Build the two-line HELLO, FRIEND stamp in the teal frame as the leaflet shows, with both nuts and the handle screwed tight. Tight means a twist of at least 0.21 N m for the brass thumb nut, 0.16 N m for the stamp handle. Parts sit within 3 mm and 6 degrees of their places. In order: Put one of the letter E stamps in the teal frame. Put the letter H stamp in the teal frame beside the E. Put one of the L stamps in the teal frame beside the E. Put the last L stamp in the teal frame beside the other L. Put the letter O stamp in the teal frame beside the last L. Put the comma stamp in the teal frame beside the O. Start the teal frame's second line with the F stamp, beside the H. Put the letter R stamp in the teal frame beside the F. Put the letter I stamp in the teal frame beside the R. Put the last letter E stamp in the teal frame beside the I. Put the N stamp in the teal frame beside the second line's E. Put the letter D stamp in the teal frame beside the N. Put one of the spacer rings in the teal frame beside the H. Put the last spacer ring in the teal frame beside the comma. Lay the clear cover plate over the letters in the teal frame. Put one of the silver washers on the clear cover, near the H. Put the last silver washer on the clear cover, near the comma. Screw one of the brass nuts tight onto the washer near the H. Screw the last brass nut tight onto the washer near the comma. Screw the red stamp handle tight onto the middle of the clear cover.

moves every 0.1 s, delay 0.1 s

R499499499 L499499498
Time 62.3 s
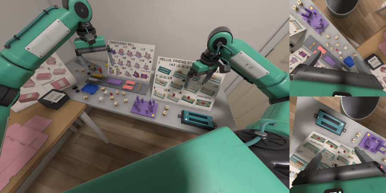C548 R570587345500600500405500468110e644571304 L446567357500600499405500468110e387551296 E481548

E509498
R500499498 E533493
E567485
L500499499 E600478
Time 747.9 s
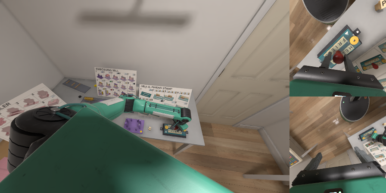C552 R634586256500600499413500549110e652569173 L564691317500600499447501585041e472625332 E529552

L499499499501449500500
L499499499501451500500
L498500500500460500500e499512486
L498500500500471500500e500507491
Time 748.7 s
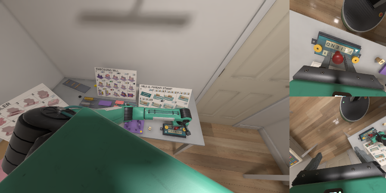C552 R634587256500600499413500549110e652569173 L564691317499600499400499498041e471635321 E529552

hold
hold
L499499500500500499460
hold
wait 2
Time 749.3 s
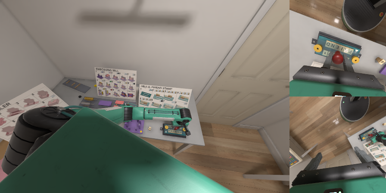C552 R634587256500600499413500549110e652569173 L564691318500600499400500499032e470635321 E529552

hold
hold
L499499499500510500500
L499499499500522500500
L499499499499536500500
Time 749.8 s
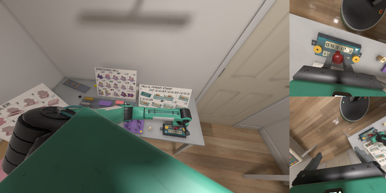C552 R634587256500600499413500549110e652569173 L564691318499600500400499509032e471634322 E529552

L500499499499545500500
L500499499500550500500e505481520
L500499499500551499500
L500499499500551499500
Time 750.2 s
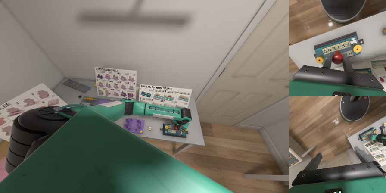C552 R634586256500600499413500549110e653569173 L564691317499600500433500574032e472626330 E529552

L501499499500551499500
L501499499499551499500
L500499499499551499500e507482514
L500499498499551499500e508481513
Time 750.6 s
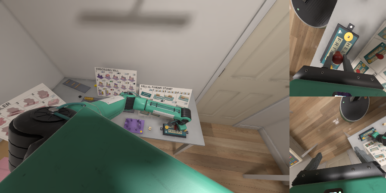C552 R634586256500600499413500549110e653569173 L564691318499600500492500600032e474621335 E529552

L500499498499551499500e508482511
L500499498499551500500e508484510
L500499497499551500500e509485509
L500499497499551500500e509485508
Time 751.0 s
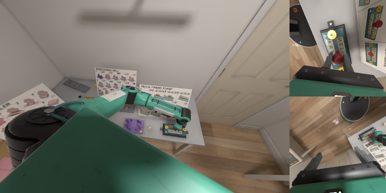C552 R634587256500600499413500549110e653569173 L564691318499600500562500579032e476614340 E529552

L500499497499551499500e509485507
L500499497499551499500e509485506
L500499497500551500500
L500498496500551499500
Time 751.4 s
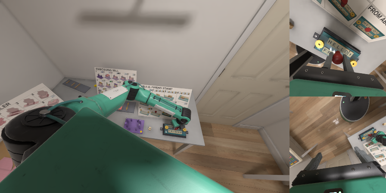C552 R634587256500600499413500549110e652569173 L564691317500600500599500516032e479607343 E529552

L499498496499551499500
L499499497499551500500
L499499497499551499500
L498499497499551499500e508486504
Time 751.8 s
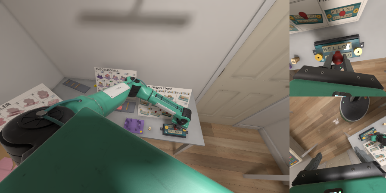C552 R634587256500600499413500549110e652569173 L564691318500600500578500437032e483600346 E529552

L498499497499551499500e509485504
L498499497499551499500
L497499497499549500500
L497499498499540500500
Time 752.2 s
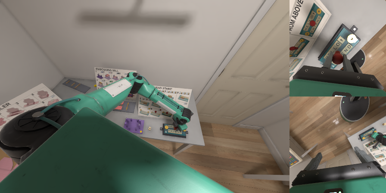C552 R634587256500600499413500549110e652569173 L563691318500600500515500401032e486594347 E529552

L498499498499529500500
L498499498499516500500
L498499498499506500500
hold
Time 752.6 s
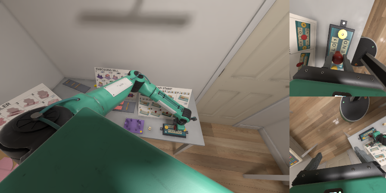C552 R634587256500600499413500549110e652569173 L563691318500600500488500401032e487593348 E529552

hold
L498499498499500500514
L498499498499500500509
hold
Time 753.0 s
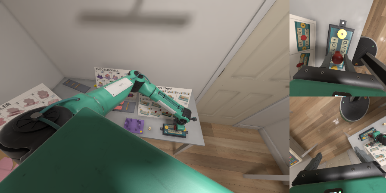C552 R634587256500600499413500549110e652569173 L563691317500600499487499401043e487593348 E529552

hold
L499499500500494500500
L499499500500484500500
L499499500500471500500
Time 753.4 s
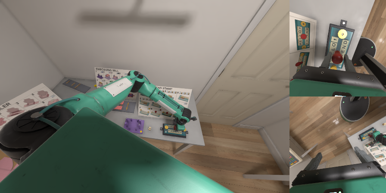C552 R634587256500600499413500549110e652569173 L563691317500600499493499400041e486593348 E529552

L499499499500459500500e497508498
L499499499501452500500
L499499500501450500500
L499499500500450500500
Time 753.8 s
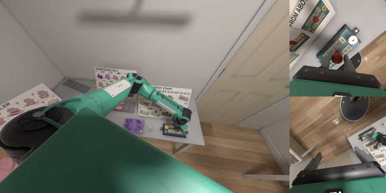C552 R634586256500600499413500549110e652569173 L564690317500600499552500414041e485596347 E529552

L498499500500449500500
L498499499500449500500e495512495
L499500499500450501500
L499500499500450501500
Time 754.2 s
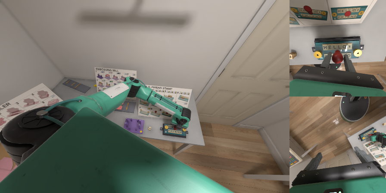C552 R634587256500600499413500549110e652569173 L563691317500600499596500472041e481602346 E529552

L499499500501449500500
L499498500501449500500
L499499500500449500500
L499499500500449500500e496513493
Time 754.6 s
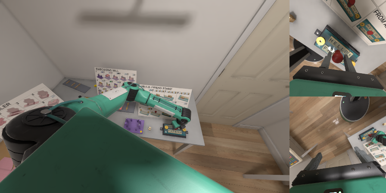C552 R634587256500600499413500549110e652569173 L564691317500600500590500545041e478609343 E529552

L499500500500450500500
L499499499500450501500
L499500499501449501500
L499499499501449500500
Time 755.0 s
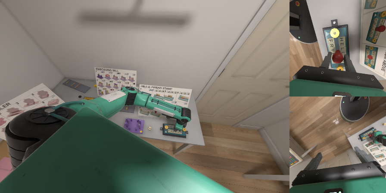C552 R634587256500600499413500549110e652569173 L564691317499600499535501593041e476615339 E529552

L498500500500450500500
L498500500500450500500e497514489
L499500499501449500500
L499499499501449500500
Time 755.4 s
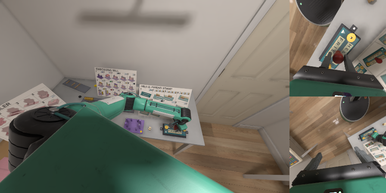C552 R634587256500600499413500549110e652569173 L564691317499600499463500593041e473622334 E529552

L499499499500450500500
L499499500500450500500
L499499499500449500500e499515483
L499499499500455500500e500512485
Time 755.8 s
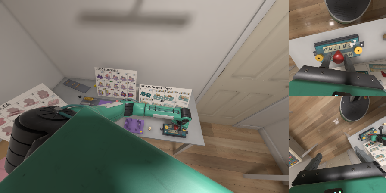C552 R634587256500600499413500549110e652569173 L564691318499600499410500543041e471629327 E529552

L499499500501465500500e501510488
L499499500501478500500
L499499500500490500500
hold
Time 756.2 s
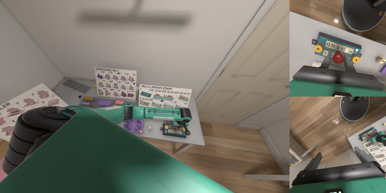C552 R634586256500600499413500549110e652569173 L564690318499600499400499499041e471634322 E529552

hold
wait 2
L498499500
L497500500500500500460
hold
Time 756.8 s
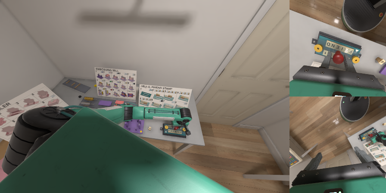C552 R634586256500600499413500549110e652569173 L564691318499600499400499499041e471634322 E529552

L498499499
hold
hold
hold
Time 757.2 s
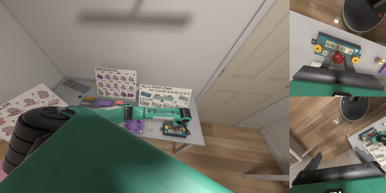C552 R634586256500600499413500549110e652569173 L564691318499600499400499498033e470634322 E529552

hold
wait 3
L499499500500511500500
L499500500500523500500
L500500500500535499500
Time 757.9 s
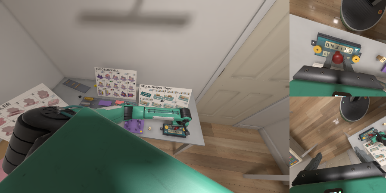C552 R634586256500600499413500549110e652569174 L564691318499600499400499509032e471634323 E529552

L500500500500545499500
L500500499500550499500e505481519
L499499499500551499500
L499499499500551499500
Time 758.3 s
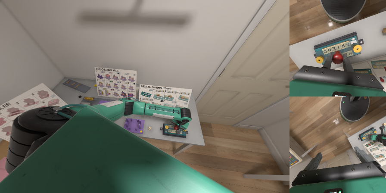C552 R634587256500600499413500549110e653570173 L564691318499600499426500568032e472628329 E529552

L500499498500551499500
L500500498499551499500
L499500499499551500500
L499500498499551500500e508482513
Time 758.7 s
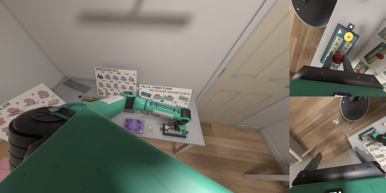C552 R634587256500600499413500549110e653569173 L564691317499600500492500600032e474621335 E529552

L499500498499551500500e508482512
L499500497499550499500e508483510
L499500497499550499500
L499500497499551500500
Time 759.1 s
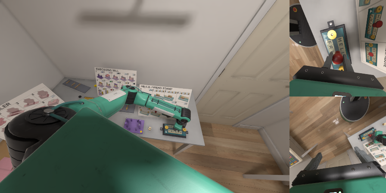C552 R634587256500600499413500549110e652569173 L564691317500600500561500579032e476614340 E529552

L499500497500551500500
L498500497499551500500
L498500497499551500500
L498500497500551500500e510485506
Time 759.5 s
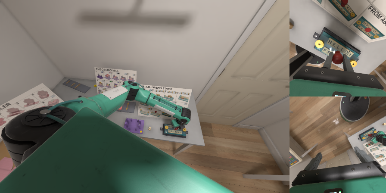C552 R634587256500600499413500549110e652569173 L564691318500600500599500516032e479607343 E529552

L498500497500551500500e510484506
L498500497499551500500e509486504
L498500497499551500500e508487503
L497499497499551500500
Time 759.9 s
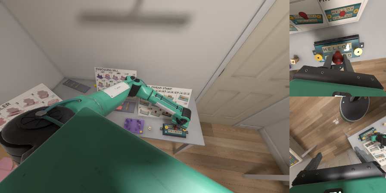C552 R634587256500600499413500549110e652569173 L563691318500600500583500445032e482601346 E529552

L497499497499551500500
L498499497499551499500
L498499497499549499500
L498499498499541500500
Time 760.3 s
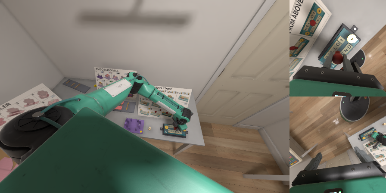C552 R634587256500600499413500549110e652569173 L563691318500600500515500401032e486595347 E529552

L497499498499530500500e506492501
L497499498499516500500
hold
hold
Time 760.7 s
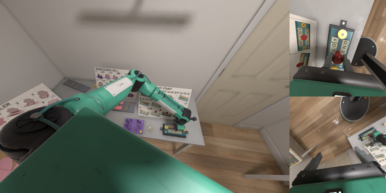C552 R633587256500600499413500549110e652569173 L563691318500600500487500401032e487592348 E529552

L497499498499500500515
L497499498499500500509
hold
hold
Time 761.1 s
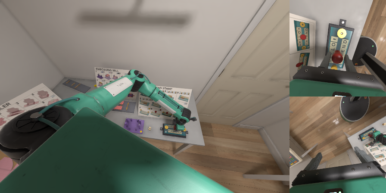C552 R634586256500600499413500549110e652569173 L563691317500600499487499401041e487592348 E529552

L500500500500498500500
L500499500500489500500
L499499500500478500500
L498499500501465500500
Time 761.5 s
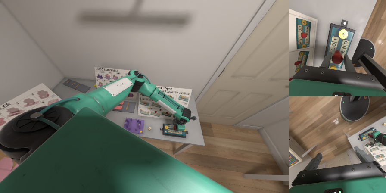C552 R634587256500600499413500549110e652569173 L563691317500600499498499400041e487593348 E529552

L498499499501455500500
L499499499500451500500e495511497
L499500499500450500500
L498500500500449501500
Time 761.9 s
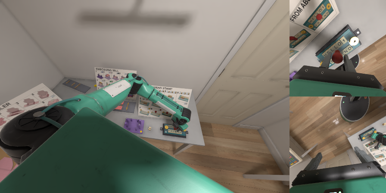C552 R634587256500600499413500549110e652569173 L563691317500600499559499419041e484597347 E529552

L498499500500449500500
L499499500501449500500
L499499499501449500500e496512494
L499499499500449500500e496512494
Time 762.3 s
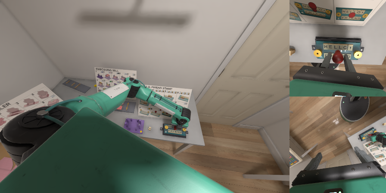C552 R634587256500600499413500549110e652569173 L563691317500600500600500490041e480604345 E529552

L499499500500450500500e495514494
L499500500500450501500e495516493
L498500500500449501500e495515492
L498499500501449500500
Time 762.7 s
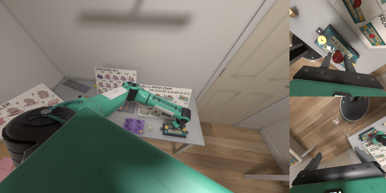C552 R634586256500600499413500549110e652569173 L564691317499600499585501553041e478608343 E529552

L498499500501450500500
L499499499500450500500
L499499499500449500500
L499499499500449500500e497515489
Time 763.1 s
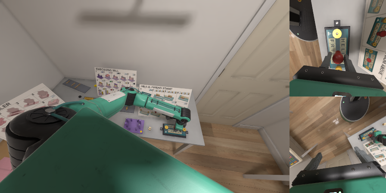C552 R634587256500600499413500549110e652569173 L564691317499600499527501596041e475616339 E529552

L499499499500449500500
L499499499500450500500
L499500499501450501500
L499499499501449501500
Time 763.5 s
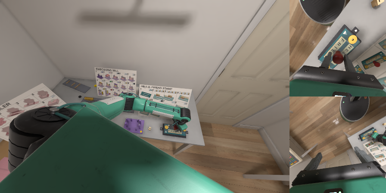C552 R634587256500600499413500549110e652569173 L564691317499600499454501589041e472623334 E529552

L498499499501449500500e497515485
L498499500500450500500e497514486
L499500501500451500500e499515484
L499500500500460500500
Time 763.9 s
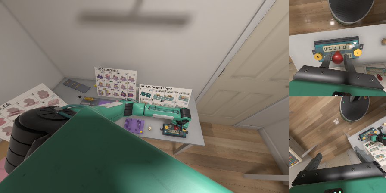C552 R634587256500600499413500549110e652569173 L563691318499600499406500534041e471629328 E529552

L499499499501471500500
L499498499501484500500
L499499500
hold
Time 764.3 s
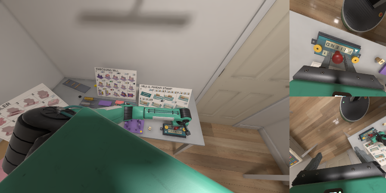C552 R634587256500600499413500549110e652569173 L563690318499600499400499498041e470634322 E529552

hold
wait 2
L499500500500500500460
hold
hold
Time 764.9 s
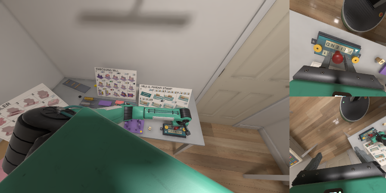C552 R634586256500600499413500549110e652569173 L564691318499600499400499498033e471634322 E529552

hold
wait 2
L498500499500511500500
L498500499500523499500
L499500499500535499500
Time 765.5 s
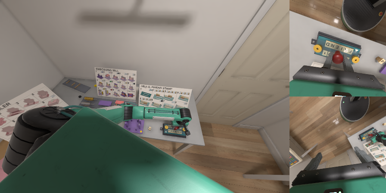C552 R634587256500600499413500549110e652569174 L564691318499600499400499504032e471633323 E529552

L499500499500545500500e505483518
L499500499500550500500e505481519
L499500499499551499500e505482517
L499500499499550499500e505483515
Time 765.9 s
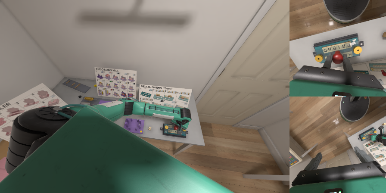C552 R634587256500600499413500549110e653569173 L564691318499600500421499561032e472627330 E529552

L499500499499550500500e506483514
L500500499500551500500e507484513
L500500499500551499500e507484512
L500500499499551499500e507484511
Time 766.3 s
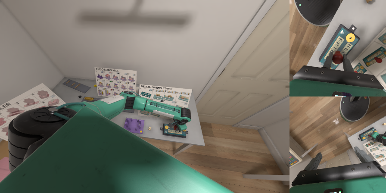C552 R634587256500600499413500549110e653569173 L564691318499600500483500598032e474620336 E529552

L500500498499551499500e507484510
L499500498500551500500
L499500498500551500500
L499500498499551500500
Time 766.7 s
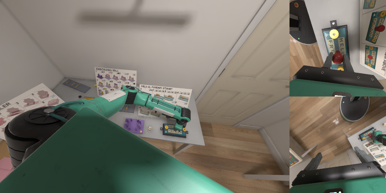C552 R634587256500600499413500549110e653569173 L564691317499600500554500584032e476613341 E529552

L499500497499551499500
L499500497499550499500
L499500497500550500500e511484506
L499500498500551500500
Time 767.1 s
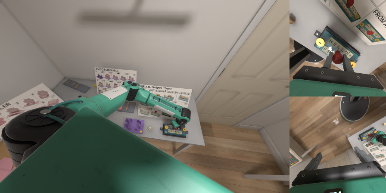C552 R634587256500600499413500549110e652569173 L563691317500600500597500525032e479607344 E529552

L499500498500551500500
L499499498499551500500
L499499498499551499500
L499499498499551499500e509486503
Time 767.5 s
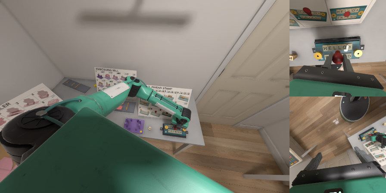C552 R634586256500600499413500549110e652569173 L563691318500600500588500453032e482601346 E529552

L498499498500551499500
L498499498500551499500
L498499498499549500500
L498499498499541500500
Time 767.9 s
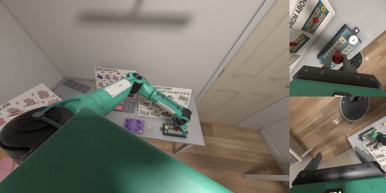C552 R634587256500600499413500549110e652569173 L563691318500600500532500405032e485595347 E529552

L498499498499530500500
L498499498499516500500
hold
hold
